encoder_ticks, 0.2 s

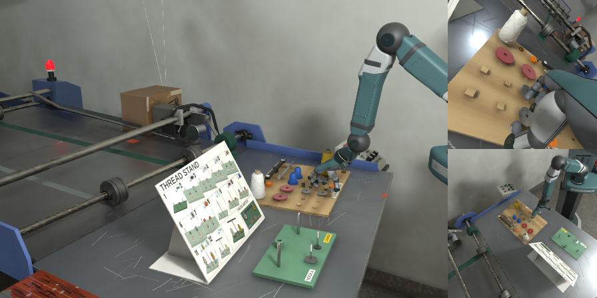R joints 50 45 127 -29 1, 370 -344 45, 0 1 -100, 64 -77 -1, 28, tips 16 17 107, 16 77 107, 6 43 74. Torso joints 803. Base. Camera 1010 1162 757, -17 -93 -32, -98 18 -2
2616,2559,3498,1718,2055,28,16,17,107,16,77,107,6,43,74,803,0,0,2048

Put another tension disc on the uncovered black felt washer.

2655,2575,3460,1735,2048,28,16,17,107,16,77,107,6,44,74,803,0,0,2048
